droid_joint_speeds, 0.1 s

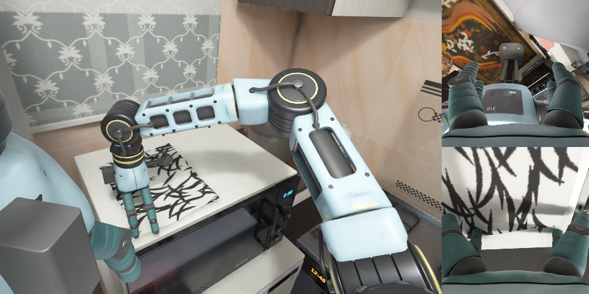R joints -33 124 21 89 -62 74 62, 486 -430 14, 3 -3 -100, -63 77 -4, 112, tips 19 -92 115, 19 93 115, -19 74 127, -19 -69 130. L joints 155 -4 -111 64 -22 102 -28, 343 -64 282, 0 0 -100, 0 -100 0, 112, tips 19 66 131, 19 -66 131, -19 -66 131, -19 66 131. Torso joints 839. Camera 254 -27 458, 10 -85 -53, -98 -16 7

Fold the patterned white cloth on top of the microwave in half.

[0.12, 0.02, 0.02, -0.06, 0.06, 0.16, -0.05, 0.00, 0.000, 0.000, 0.000, 0.000, 0.000, 0.000, 0.000, 0.000, 0.000, 0.000, 0.000, 0.000, 0.01, 0.01, 0.00, 0.01, 0.00, 0.00, 0.00, 0.00, 0.000, 0.000, 0.000, 0.000, 0.000, 0.000, 0.000, 0.000, 0.000, 0.000, 0.000, 0.000, 0.000]
